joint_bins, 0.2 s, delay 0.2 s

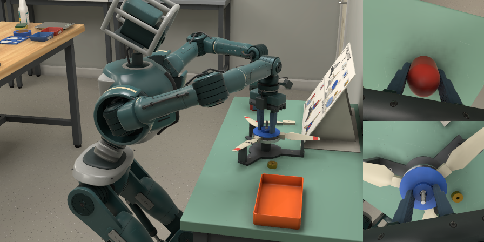R joints 115 13 -101 83 -65 88 7, 460 -7 87, 0 0 -100, 87 -49 0, 35. L joints 130 79 -124 113 -81 92 -148, 381 389 20, 1 -1 -100, -1 100 -1, 49. Torso joints 258. Base. Camera 613 -1713 791, -23 90 -37, 97 24 -1

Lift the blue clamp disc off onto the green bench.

130 128 130 126 130 131 127 0 128 128 128 128 128 128 128 92 128 128 128 128
